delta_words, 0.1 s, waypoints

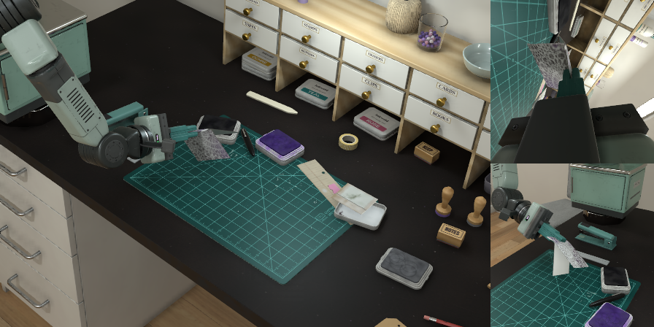R -79 1062 1383, 71 29 64, -19 -81 56, 2. Camera 1180, 2 64 77, 100 -4 0

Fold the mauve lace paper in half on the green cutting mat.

R right 2 down 7 away 2 tipaway 13 cw 5 tipleft 10 close 2
